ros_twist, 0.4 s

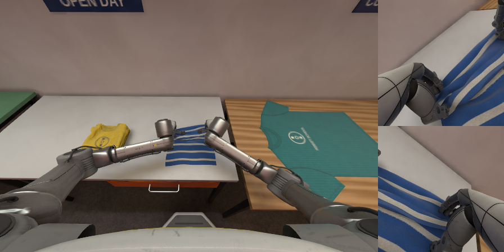R 622 -121 837, 1 0 -100, 100 0 1, 66, tips 12 10 134, 25 92 136, 6 94 135, -12 94 131. L 612 100 836, 0 0 -100, -100 -1 0, 30, tips 16 -31 132, 24 -76 134, 6 -79 134, -11 -83 132. Base. Head 0 50. Camera 132 0 1501, 64 0 -77, 0 -100 0

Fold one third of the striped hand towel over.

right_twist: {linear: {x: 0.000, y: 0.000, z: 0.000}, angular: {x: 0.00, y: 0.00, z: 0.00}}
right_gripper: {position: 0.069}
right_thumb: {thumb_x: 0.000, thumb_y: 0.000, thumb_z: 0.000}
right_index: {index_x: 0.000, index_y: 0.000, index_z: -0.001}
right_middle: {middle_x: 0.000, middle_y: 0.000, middle_z: 0.000}
right_ring: {ring_x: 0.000, ring_y: 0.000, ring_z: 0.000}
left_twist: {linear: {x: 0.000, y: 0.000, z: 0.000}, angular: {x: 0.00, y: 0.00, z: 0.00}}
left_gripper: {position: 0.033}
left_thumb: {thumb_x: 0.001, thumb_y: 0.008, thumb_z: 0.002}
left_index: {index_x: 0.000, index_y: 0.002, index_z: 0.003}
left_middle: {middle_x: 0.000, middle_y: 0.004, middle_z: 0.001}
left_ring: {ring_x: 0.000, ring_y: 0.018, ring_z: 0.000}
cmd_vel: {linear: {x: 0.000, y: 0.000}, angular: {z: 0.000}}
head: {pan: 0.00, tilt: 0.00}
